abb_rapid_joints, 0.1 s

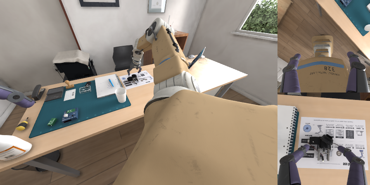R joints -38 119 -13 65 -23 21 -124, 374 -768 88, 30 -29 -91, -69 -72 0, 79, tips 0 -48 146, 0 48 147. L joints 170 -22 -124 64 -48 91 -79, 282 -37 414, 0 0 -100, 0 -100 0, 126, tips 0 75 146, 0 -74 147. Torso joints 394. Camera 61 -82 530, 27 -69 -67, -93 -36 0
T_ROB_R: MoveAbsJ [-37.9,118.6,-13.1,65.3,-23.0,21.4,-124.1], vmax, fine, tool0;
T_ROB_R: g_MoveTo 79.4;
T_ROB_R: Set_thumb [0.0,-48.4,145.9];
T_ROB_R: Set_index [0.0,47.6,146.7];
T_ROB_L: MoveAbsJ [170.0,-21.7,-123.7,64.1,-47.8,90.7,-78.8], vmax, fine, tool0;
T_ROB_L: g_MoveTo 126.1;
T_ROB_L: Set_thumb [0.0,74.6,146.0];
T_ROB_L: Set_index [0.0,-74.0,146.6];
Set_torso [394.5];

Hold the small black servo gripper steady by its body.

T_ROB_R: MoveAbsJ [-39.2,118.2,-12.3,64.2,-22.2,21.6,-124.1], vmax, fine, tool0;
T_ROB_R: g_MoveTo 79.7;
T_ROB_R: Set_thumb [0.0,-48.6,145.9];
T_ROB_R: Set_index [0.0,48.1,146.2];
T_ROB_L: MoveAbsJ [170.0,-21.7,-123.8,64.1,-47.7,90.8,-78.8], vmax, fine, tool0;
